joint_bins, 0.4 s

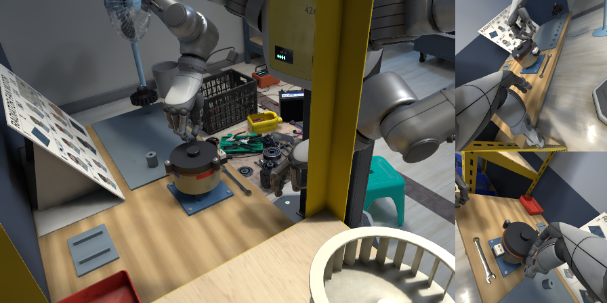R joints 111 48 -99 124 -116 59 -87, 491 -22 108, 0 1 -100, 94 33 0, 0, tips 18 41 123, 19 61 124, 7 47 72, -11 45 64. L joints 103 96 -126 127 -70 22 153, 428 266 67, 0 0 -100, -56 83 0, 104, tips 9 10 133, 26 -112 134, 7 -112 135, -11 -43 71. Torso joints 661. Base. Camera 901 583 553, -53 -63 -56, -72 69 -8

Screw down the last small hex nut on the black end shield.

134 112 128 124 136 160 176 0 128 130 127 129 127 127 128 129 126 128 129 126 128 128 128 128 128 129 128 254 128 128 128 128 128 128 128 128 128 128 128 128 127 128 128 128
